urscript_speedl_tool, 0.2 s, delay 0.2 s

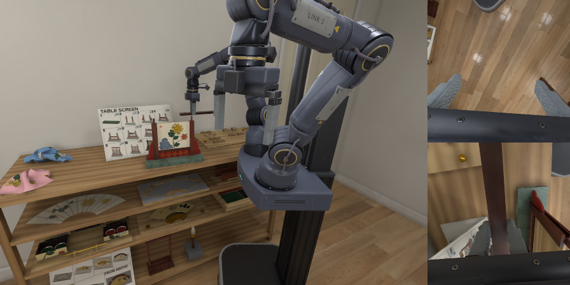R -115 294 1248, 0 100 0, 39 0 -92, 23. L 60 128 407, 0 100 0, 72 0 -69, 110. Base. Camera 544, 1 36 93, 100 -3 0

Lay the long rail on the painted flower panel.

speedl(in_tool([-0.207, 0.105, -0.075, -0.02, 0.00, 0.05]), a=5) # right
rq_move(252) # right
speedl(in_tool([-0.002, 0.000, 0.001, 0.00, 0.00, 0.00]), a=5) # left
rq_move(0) # left
set_base([0.000, 0.000, 0.00])
